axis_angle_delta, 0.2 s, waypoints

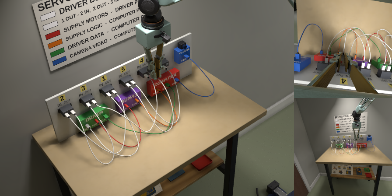R 523 -680 182, 0 -2 -100, 100 0 0, 12. Base. Camera 1314 474 1198, -41 -65 -64, -81 59 -8

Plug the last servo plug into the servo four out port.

position: 0.0 -0.3 0.0; rotation: 0.90 0.40 -0.15 0.1; gripper: 0.0
base: 0.0 0.0 0.0
